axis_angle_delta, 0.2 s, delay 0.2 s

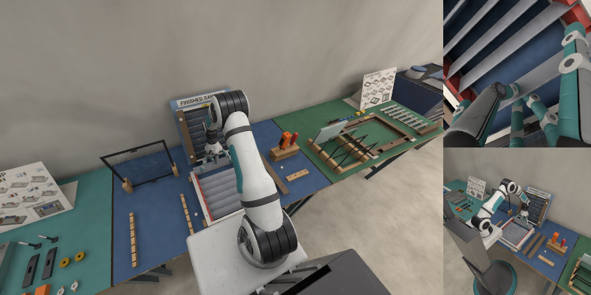R 569 -48 81, -28 1 -96, 96 -3 -28, 0, tips 0 -4 146, 100 -32 140, 6 8 148, -6 9 148, -89 -29 145. Base. Camera 14 156 922, 59 -26 -77, -40 -92 0

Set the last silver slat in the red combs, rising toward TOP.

position: 0.1 0.1 -0.1; rotation: 0.56 0.74 -0.37 1.2; gripper: 1.0; thumb: -0.1 2.1 -1.6; index: 0.1 0.0 0.0; middle: -1.3 -1.9 -1.5; ring: 1.1 -1.5 -1.2; little: 0.0 0.0 0.0
base: 0.0 0.0 0.0
